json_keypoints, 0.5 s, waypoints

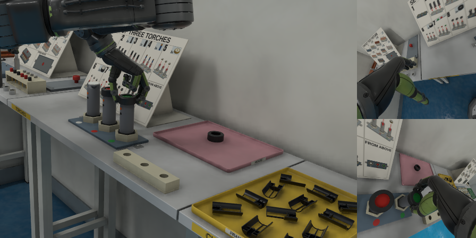R 383 -275 123, 1 0 -100, 58 -81 0, 40, tips 12 19 124, 25 73 125, 6 75 126, -10 43 56, -22 42 51. L 391 216 181, 0 -1 -100, -100 0 0, 96, tips 15 12 123, 21 -106 124, 4 -106 125, -13 -107 122, -28 -104 102. Base. Camera -523 -882 422, 85 42 -31, 46 -88 7
{"right": {"points": [382.8, -274.4, 243.5, 366.0, -250.3, 123.3, 400.8, -299.0, 123.6], "thumb": [12.3, 19.5, 124.3], "index": [24.6, 73.4, 125.4], "middle": [6.4, 75.3, 125.5], "ring": [-10.5, 43.1, 55.8], "little": [-22.1, 42.2, 50.8]}, "left": {"points": [390.4, 217.1, 301.1, 332.6, 216.3, 181.0, 448.6, 216.3, 181.2], "thumb": [15.0, 12.0, 123.1], "index": [21.1, -105.7, 124.2], "middle": [4.0, -106.2, 125.3], "ring": [-12.6, -106.9, 121.5], "little": [-28.1, -104.4, 102.2]}, "base": [0.0, 0.0, 0.000]}

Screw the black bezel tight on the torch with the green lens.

{"right": {"points": [382.9, -274.7, 243.3, 362.3, -244.8, 123.3, 404.3, -304.2, 123.4], "thumb": [13.3, 11.2, 124.2], "index": [24.4, 81.3, 125.2], "middle": [6.5, 82.6, 125.5], "ring": [-10.6, 42.2, 57.6], "little": [-21.4, 41.2, 52.3]}, "left": {"points": [390.3, 217.0, 301.2, 332.5, 216.3, 181.1, 448.5, 216.3, 181.3]}}
